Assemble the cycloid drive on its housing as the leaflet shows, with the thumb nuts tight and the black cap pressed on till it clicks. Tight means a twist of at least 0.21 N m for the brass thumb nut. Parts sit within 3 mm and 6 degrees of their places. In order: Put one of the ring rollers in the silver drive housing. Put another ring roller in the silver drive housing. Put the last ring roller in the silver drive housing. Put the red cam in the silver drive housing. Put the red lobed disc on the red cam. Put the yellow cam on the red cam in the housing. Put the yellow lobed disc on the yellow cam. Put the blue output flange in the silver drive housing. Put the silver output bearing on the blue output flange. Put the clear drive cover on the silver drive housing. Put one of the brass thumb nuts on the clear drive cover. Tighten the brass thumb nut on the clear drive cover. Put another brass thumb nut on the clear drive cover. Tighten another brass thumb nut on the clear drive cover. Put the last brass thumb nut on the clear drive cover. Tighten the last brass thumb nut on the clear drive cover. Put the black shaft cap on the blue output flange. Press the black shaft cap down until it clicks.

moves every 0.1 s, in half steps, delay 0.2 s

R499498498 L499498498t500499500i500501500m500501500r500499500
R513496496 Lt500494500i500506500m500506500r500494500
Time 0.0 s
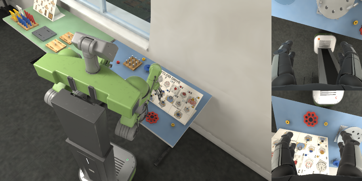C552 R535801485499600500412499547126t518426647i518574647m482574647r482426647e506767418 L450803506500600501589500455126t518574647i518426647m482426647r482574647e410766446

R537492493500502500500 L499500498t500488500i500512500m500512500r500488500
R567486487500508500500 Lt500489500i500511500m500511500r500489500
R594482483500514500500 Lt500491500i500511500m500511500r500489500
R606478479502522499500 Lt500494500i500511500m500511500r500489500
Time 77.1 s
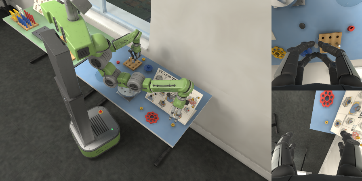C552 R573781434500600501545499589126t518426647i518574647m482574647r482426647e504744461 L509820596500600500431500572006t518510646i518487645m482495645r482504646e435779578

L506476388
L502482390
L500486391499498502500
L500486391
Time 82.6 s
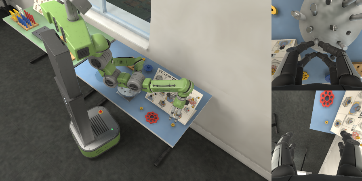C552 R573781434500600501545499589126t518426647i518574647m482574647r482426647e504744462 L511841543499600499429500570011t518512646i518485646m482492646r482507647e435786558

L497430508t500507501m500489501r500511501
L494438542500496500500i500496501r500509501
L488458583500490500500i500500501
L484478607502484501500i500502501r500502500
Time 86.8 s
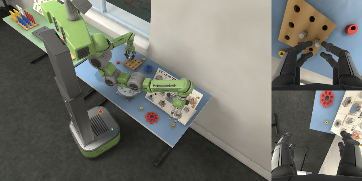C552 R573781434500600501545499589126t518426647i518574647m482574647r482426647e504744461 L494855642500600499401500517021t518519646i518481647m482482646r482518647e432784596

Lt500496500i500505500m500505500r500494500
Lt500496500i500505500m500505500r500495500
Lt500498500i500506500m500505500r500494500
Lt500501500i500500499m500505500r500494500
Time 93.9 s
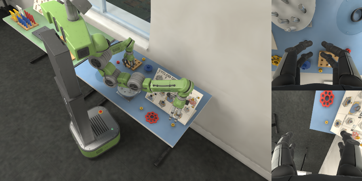C552 R573781434500600501545499589126t518426647i518574647m482574647r482426647e504744462 L495828589499600498427501569023t518520647i518481647m482481647r482519647e422786573

L533512611501558498500
L530516611502556497500
L529522613502556497500
L526532606502554497500
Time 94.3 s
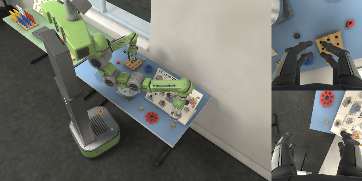C552 R573781434500600501545499589126t518426647i518574647m482574647r482426647e504744461 L503832615499600498466501594023t518520647i518481647m482481647r482519647e431781583

L521548583502538497500
L515562553501522498500e526478529
L507558525
L501546508
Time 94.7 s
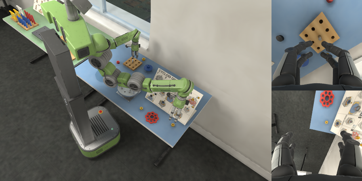C552 R573781434500600501545499589126t518426647i518574647m482574647r482426647e504744461 L508843630498600498491502600023t518520647i518481647m482481647r482519647e439776592

L498526499502500497500
L498508499
hold
hold
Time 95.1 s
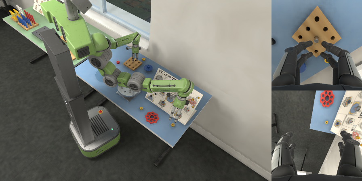C552 R573781434500600501545499589126t518426647i518574647m482574647r482426647e504744461 L508848630499600499491501600023t518520647i518481647m482481647r482519647e440776593

L497512498
L495526496
L494528498
L494520501
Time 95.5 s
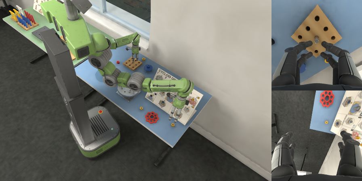C552 R573781434500600501545499589126t518426647i518574647m482574647r482426647e504744461 L508851630499600499491501600023t518520647i518481647m482481647r482519647e439777593

L494512501
L494508498
hold
hold
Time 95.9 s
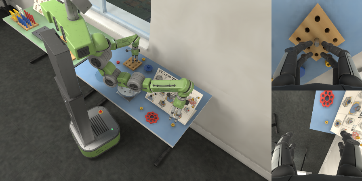C552 R573781434500600501545499589126t518426647i518574647m482574647r482426647e504744461 L507855630499600499491501600023t518520647i518481647m482481647r482519647e439777593

hold
L499498502
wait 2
L498498499
hold
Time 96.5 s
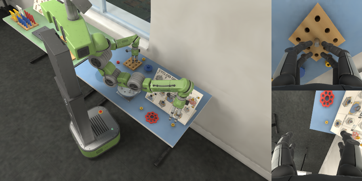C552 R573781434500600501545499589126t518426647i518574647m482574647r482426647e504744461 L508854630499600499491501600023t518520647i518481647m482481647r482519647e439777593

hold
Lt500497500i500504500m500503500r500497500
Lt500495500i500506500m500505500r500494500
Lt500495500i500506500m500505500
Lt500495500i500506500m500505500r500494500
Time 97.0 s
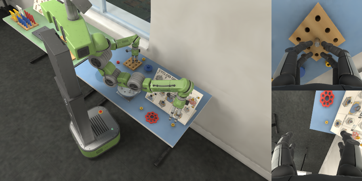C552 R573781434500600501545499589126t518426647i518574647m482574647r482426647e504744461 L508854630499600499491501600018t518517647i518483647m482483647r482517647e440777593

Lt500495500i500506500m500505500r500494500
Lt501500500i500501500m500505500r500494500
Lt500501500i500501499m500505500r500494500
Lm500505500r500494500
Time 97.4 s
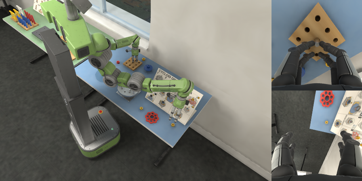C552 R573781434500600501545499589126t518426647i518574647m482574647r482426647e504744461 L508854630499600499491501600012t519515647i518487648m482489647r482509647e440777593

Lm500505500
Lt500493497i500509496m500507496r500492496
Lt500483493i500523490m500520489r500480488
Lt500475487i500534480m500531479r500469478
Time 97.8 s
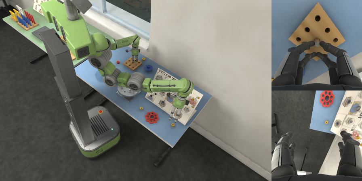C552 R573781434500600501545499589126t518426647i518574647m482574647r482426647e504744461 L508854630499600499491501600011t518515647i518488647m482493647r482506647e440777593

Lt500475486i500536478m500533477r500467476
L497496500t500475486m500533478
L497486500
L497474500
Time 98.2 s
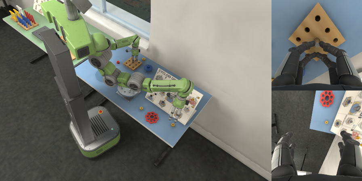C552 R573781434500600501545499589126t518426647i518574647m482574647r482426647e504744461 L508854630499600499491501600007t518512646i518489646m482494645r482504645e439777593

L495454489
L492438474500504500500
L486434448500514500500
L481438424500524500500
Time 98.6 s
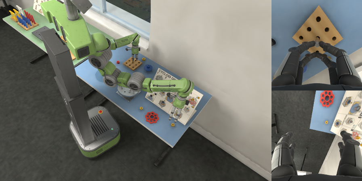C552 R573781434500600501545499589126t518426647i518574647m482574647r482426647e504744461 L507846628500600500492500600007t518512646i518489646m482494645r482504645e437778591

L478442412499532502500
L476446411499538502500
L479454410499540502500
L483460408499540502500
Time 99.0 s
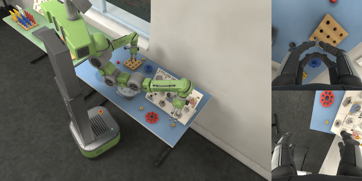C552 R573781433500600501545499589126t518426647i518574647m482574647r482426647e504744461 L503833610500600500513500599007t518512646i518489646m482494645r482504645e430780582

L486460408499540502500
L481460407499540502500
L475464405499540502500
L472468403499540502500
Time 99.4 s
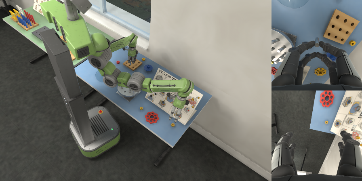C552 R573781434500600501545499589126t518426647i518574647m482574647r482426647e504744462 L500825590500600501541499591007t518512646i518489646m482494645r482504645e425780574

L476474401499542502500
L482478400499542502500
L482480400499540502500
L479482400499538502500
